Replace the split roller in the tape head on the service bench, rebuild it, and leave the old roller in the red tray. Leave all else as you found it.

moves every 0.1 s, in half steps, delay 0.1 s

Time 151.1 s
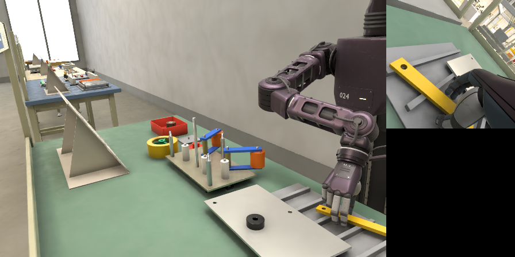C517 R577601403500600500430500428033t513516605i520561606m505562605r492534555l482533550e555545476

Rt500505500i500493500m500495500
Rt500505500i500493500m500494500
Rt500505500i500493500m500495500
Rt500505500i500493500m500494500
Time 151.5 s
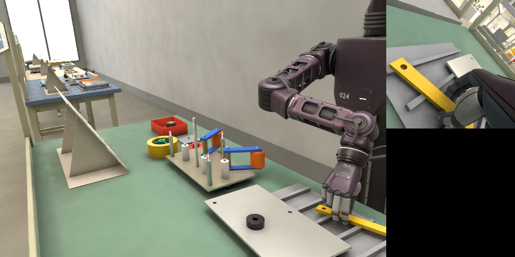C517 R577601403500600500430500428020t513521605i520554606m505555606r492534555l482533550e555545476

Rt500500499i500498499m500494499
R501496502497500497500t500503500i499497499m500499500
R501490502490500491500t501515496i498491497m499496498l500500499
R499478503487502490500t502527491i498487496m499491496r500500498l500500498
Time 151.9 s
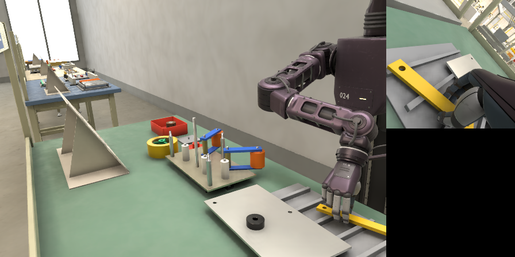C517 R577600403503600497430500428018t513521605i520552606m505553606r492534555l482533550e553545478

R498466505t503533486i497483493m499486493
R485458517497504499500t504531487r500500497l500500498
R462456536499506498500i497482493l500500498e464466535
R441456557500506500500r500500498e449440556
